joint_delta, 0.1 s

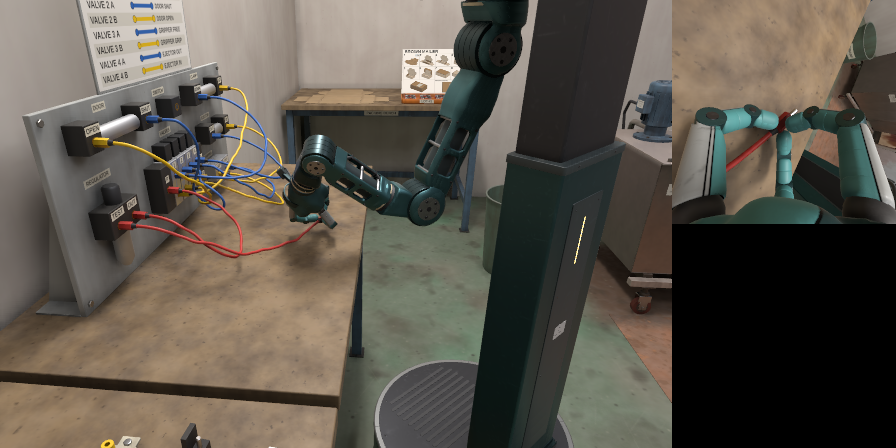R joints -68 16 111 -36 -107 162, 325 245 834, 29 -60 -75, -61 -71 33, 13, tips 0 -16 135, 10 6 133, -14 8 136. Torso joints 586. Base. Camera -510 860 1290, 72 -56 -42, -62 -78 -2

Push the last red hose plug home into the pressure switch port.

R500504505497492494487t500503498i501500501m505497498 B500500500
